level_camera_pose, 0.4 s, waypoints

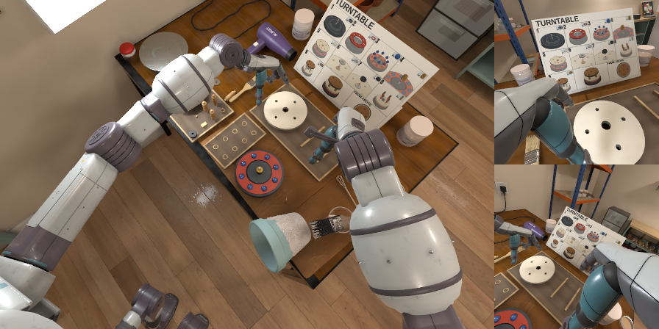R 206 671 318, -19 97 13, 53 0 85, 84, tips 21 -14 151, 22 127 154, 8 54 93. L 86 863 607, 27 91 -32, -76 0 -65, 83, tips 22 14 152, 21 -125 154, 8 -54 93. Base. Camera 1695, -1 94 34, 100 1 0
R551668330481597513553500585084t500500500i500500500m500500500 L522716402527591468424500435083t500500500i500500500m500500500 B500500500

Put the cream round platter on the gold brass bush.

R549680345477595521564499577085t501500500i500502500 L522720401527591468424500435084i500496499
